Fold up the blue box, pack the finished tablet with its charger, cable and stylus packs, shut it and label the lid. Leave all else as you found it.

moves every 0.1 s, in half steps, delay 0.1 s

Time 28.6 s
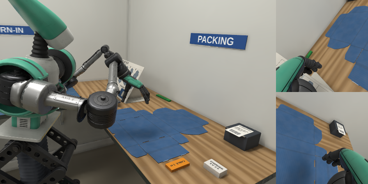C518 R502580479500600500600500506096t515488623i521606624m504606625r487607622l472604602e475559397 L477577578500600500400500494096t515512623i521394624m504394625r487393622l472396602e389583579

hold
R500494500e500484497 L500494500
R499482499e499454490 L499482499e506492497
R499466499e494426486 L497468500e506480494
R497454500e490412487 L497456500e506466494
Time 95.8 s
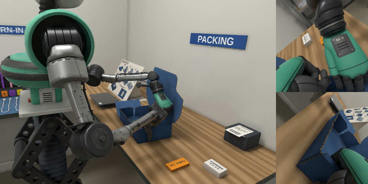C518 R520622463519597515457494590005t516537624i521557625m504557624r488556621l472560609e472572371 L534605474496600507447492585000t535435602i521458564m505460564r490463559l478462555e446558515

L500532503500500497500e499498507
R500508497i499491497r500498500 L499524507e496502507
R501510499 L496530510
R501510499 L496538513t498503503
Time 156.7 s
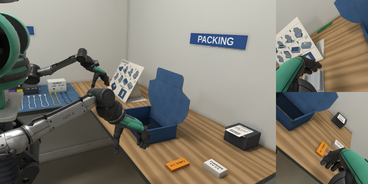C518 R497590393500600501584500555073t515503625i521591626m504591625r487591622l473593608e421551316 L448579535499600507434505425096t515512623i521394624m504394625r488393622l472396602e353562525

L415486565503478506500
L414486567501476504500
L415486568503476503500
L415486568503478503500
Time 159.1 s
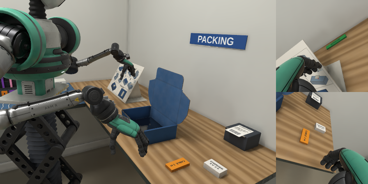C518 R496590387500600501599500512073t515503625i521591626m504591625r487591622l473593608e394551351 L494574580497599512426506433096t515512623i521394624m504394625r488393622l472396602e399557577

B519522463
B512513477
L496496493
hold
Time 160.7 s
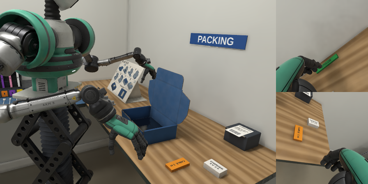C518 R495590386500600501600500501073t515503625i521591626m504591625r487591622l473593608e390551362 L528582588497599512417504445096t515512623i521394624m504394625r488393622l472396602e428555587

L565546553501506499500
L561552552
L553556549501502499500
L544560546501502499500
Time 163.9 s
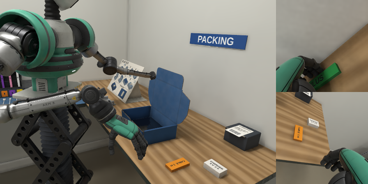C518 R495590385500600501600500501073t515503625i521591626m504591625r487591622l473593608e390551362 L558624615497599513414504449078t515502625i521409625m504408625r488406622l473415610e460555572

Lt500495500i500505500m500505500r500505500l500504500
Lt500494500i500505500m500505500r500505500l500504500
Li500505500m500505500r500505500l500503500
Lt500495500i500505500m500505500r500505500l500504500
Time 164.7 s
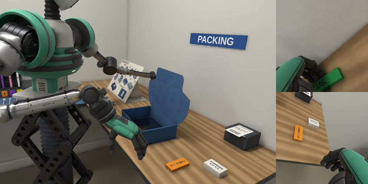C518 R495590385500600501600500501073t515503625i521591626m504591625r487591622l473593608e390551362 L558624615497599513414504449055t515491624i521422625m504421625r488419622l473423609e460555572

Lt500494500i500505500m500505500r500505500l500504500
Lt500495500i500505500m500505500r500505500l500504500
Lt500495500i500505500m500505500r500505500l500504500
Lt500495500i500505500m500505500r500505500l500504500
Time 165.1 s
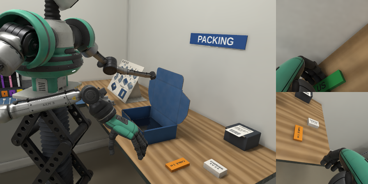C518 R495590385500600501600500501073t515503625i521591626m504591625r487591622l473593608e390551362 L558624615497599513414504449043t515486624i521428625m504427625r488425622l473428609e460555572

Lt500495500i500505500m500505500r500505500l500505500
Lt500495500i500505500m500505500r500505500l500505500
Lt500494500i500505500m500505500r500505500l500505500
Lt500494500i500505500m500505500r500505500l500505500
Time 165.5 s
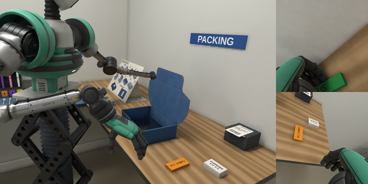C518 R495590385500600501600500501073t515503625i521591626m504591625r487591622l473593608e390551362 L558624615497599513414504449032t515481624i521435625m504433625r488432622l473434610e460555572

Lt500494500i500505500m500505500r500505500l500506500
Lt500494500i500505500m500505500r500505500l500506500
Lt501498500i500505500m500503500r500505500l500506500
Lt501494499i500502499r500507500l500502500
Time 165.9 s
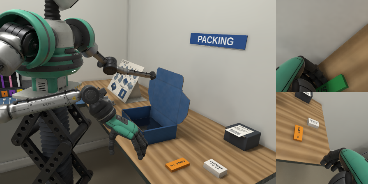C518 R495590385500600501600500501073t515503625i521591626m504591625r487591622l473593608e390551362 L558624615497599513414504449024t514477625i521440626m504438626r488438622l473441610e460555572

Lt501486497i500505498m500503498r500504499
Lt502478494i500508496m500504497
Lt502477493i500509496m500505497r500503499
Lt502477494i499511497m500506498r500502499l500501500
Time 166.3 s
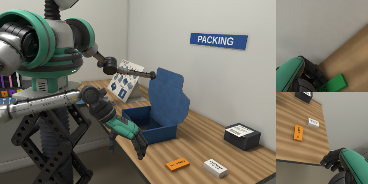C518 R495590385500600501600500501073t515503625i521591626m504591625r487591622l473593608e390551362 L558624615497599513414504449021t515475624i521440625m504438625r488440622l473442610e460555572

Lt501479494i499512496m500507498
Lr500503499
Lr500502499
hold
L500496500
L499474496
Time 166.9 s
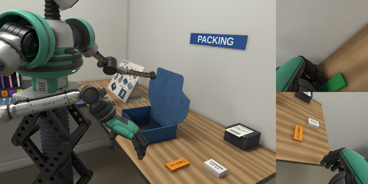C518 R495590385500600501600500501073t515503625i521591626m504591625r487591622l473593608e390551362 L558624615497599513414504449021t515475624i521440625m503438625r487440621l473443610e460555572

L497446489
L487430479500506500500
L476426468500510500500
L460424455500518500500e431488550
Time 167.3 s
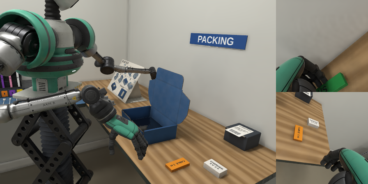C518 R495590385500600501600500501073t515503625i521591626m504591625r487591622l473593608e390551362 L556614612498599513413504451020t515475624i521440625m503438626r487440621l473443610e455555576

L447424445499522501500
L439432437499526501500
L436442431499526501500
L429460427499526501500t500479494m501507497
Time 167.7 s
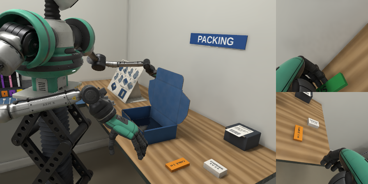C518 R495590385500600501600500501073t515503625i521591626m504591625r487591622l473593608e390550362 L545599600500599514406505465020t515475624i521440625m503438626r487440621l473443610e439552586

L422478425497524503500
L418494424497522503500
L416500425499522501500
L416502425499520501500
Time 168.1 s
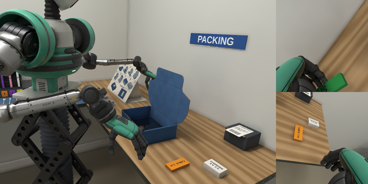C518 R495590385500600501600500501073t515503625i521591626m504591625r487591622l473593608e390550362 L529595585502599513402505481020t515475624i521440625m504438625r487440621l473443610e423551590

L416504425499518501500
L422506420
L429508413500500503500
L442508405500492503500
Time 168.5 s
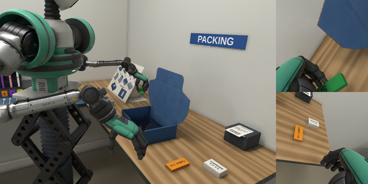C518 R495590385500600501600500501073t515503625i521591626m504591625r487591622l473593608e390550362 L513596569503599513401505491020t515475624i521440625m504438625r487440621l473443610e407553586

L454506401499486501500
L481502397500486500500
L504500394500486500500t499479494i499513496
L519498392499486501500
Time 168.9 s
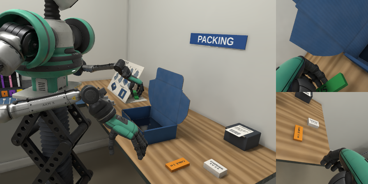C518 R495590385500600501600500501073t515503625i521591626m504591625r487591622l473593608e390550362 L505597548502599513402505482020t515475624i521440625m504438625r487440621l473443610e405560580

L525498395499488501500
L528498395499488501500
L529498394500488500500
L532498391500488500500e583540413
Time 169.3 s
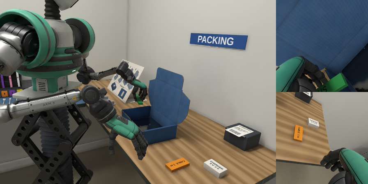C518 R495590386500600501600500501073t515503625i521591626m504591625r487591622l473593608e390550362 L510596526500599513404504472020t514475624i521440626m504438625r487440621l473443610e421571568

L535500391499488501500
L542502395497484500500
L548502401499482499500
L552500402500480500500
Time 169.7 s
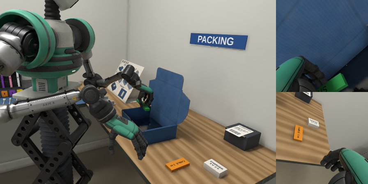C518 R495590385500600501600500501073t515503625i521591626m504591625r487591622l473593608e390551362 L518597504499599513408504462020t514475624i521440626m504438625r487440621l473443610e438578549

L551498409500480500500
L534496443
L513498479499496499500
hold
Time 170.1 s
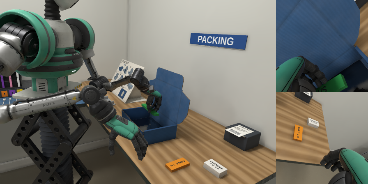C518 R496590385500600501600500501073t515503625i521591626m504591625r487591622l473593608e390551362 L527596489497599513412504452020t513474624i521440626m504438626r487442621l473443610e450577530

hold
hold
Lt502480495
L501502501
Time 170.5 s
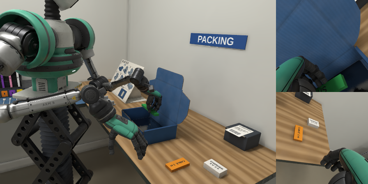C518 R495590386500600501600500501073t515503625i521591626m504591625r487591622l473593608e390551362 L527596489498599512412504452020t513474624i521440626m504438626r487442621l473443610e450577529

hold
hold
Lt503479494
hold
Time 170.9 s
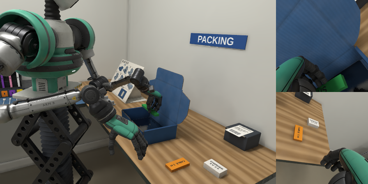C518 R495590385500600501600500501073t515503625i521591626m504591625r487591622l473593608e390551362 L527597489498599512412504452021t513475624i521440626m504438626r487442621l473443610e449577530

hold
L507544504
L513586510
L511608508e487504516
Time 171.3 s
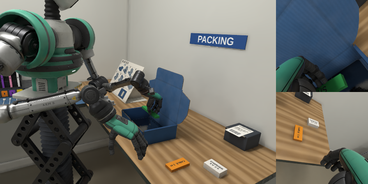C518 R495590385500600501600500501073t515503625i521591626m504591625r487591622l473593608e390551362 L528603490497599512412504452021t513475624i521440626m504438626r487442621l473443610e449577530

L507600501e506498525
L504574499e517492528
L501546499t502485496i500510496m500506498e517492523
L500520500500500500500t501495499i500503499m500502499e510494513
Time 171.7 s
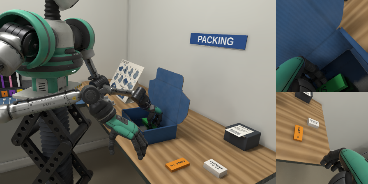C518 R495590385500600501600500501073t515503625i521591626m504591625r487591622l473593608e390551362 L529620490497599513412504452021t513475624i521440626m504438626r487442621l473443610e449577534

Lt500500499i500499500m500499500r500499501l500499500
L496508501t499500500i500498500m500498500r500497501l500498500
Lt500501500i500498500m500497500r500496501l500497500
Lt500501500i500497500m500497500r500496501l500497500
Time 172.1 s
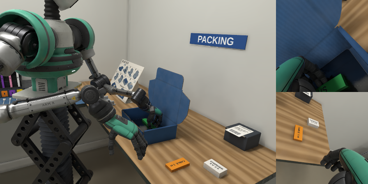C518 R495590385500600501600500501073t515503625i521591626m504591625r487591622l473593608e390551362 L529621490498599513412504452025t513477624i521438626m504436626r488442620l473442610e451576536

Lt500504500i500493500m500494500r500490502l500493500
Lt501506500i500489500m500492500r500488502l499488500
Lt501503500r500486503l500490500
Lt501499500i500496500r500485502l500491500
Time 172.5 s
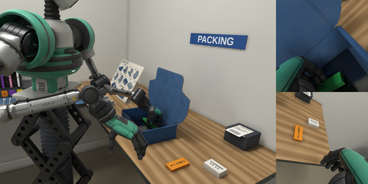C518 R495590385500600501600500501073t515503625i521591626m504591625r487591622l473593608e390551362 L529621490498599513412504452037t514481624i521429626m504429626r488433620l473432610e450576536

Lr500493501l500494500
Lt502498501r500499500
Lt502497501r500503500
Lt502497500
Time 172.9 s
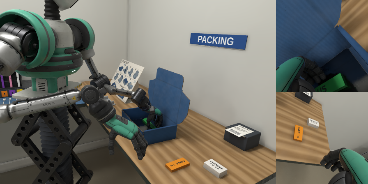C518 R495590385500600501600500501073t515503625i521591626m504591625r487591622l473593608e390551362 L529621490497599512412503452038t514481625i521427626m504427626r488424622l473425610e450577536

L500508503t503497500
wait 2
R503500500501484501500i500501500 L497462503
R503500500501470501500l500499500 L494418503t504497500
R503498497503464500500t500504500i500498500m500499500 L487390504501502499500t500499500
